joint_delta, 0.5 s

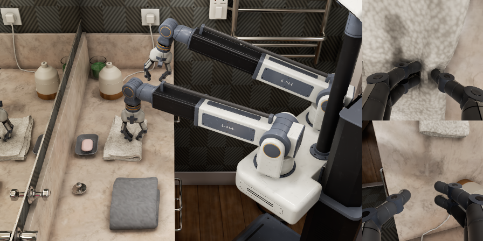R joints -24 102 257 3 -89 -21, 701 135 174, 19 14 -97, 68 69 24, 34, tips 0 -26 146, 12 25 147, -12 25 147. L joints 17 91 157 -1 -88 23, 609 351 26, 3 4 -100, -76 -65 -5, 13, tips 0 20 146, 12 -10 147, -12 -10 147. Torso joints 615. Camera -540 1280 1308, 53 -56 -63, -72 -70 1

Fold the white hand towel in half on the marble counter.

R500500500500500500501t500500500i500500500m500500500 L500496500499504500487t500475488i500523491m500523491
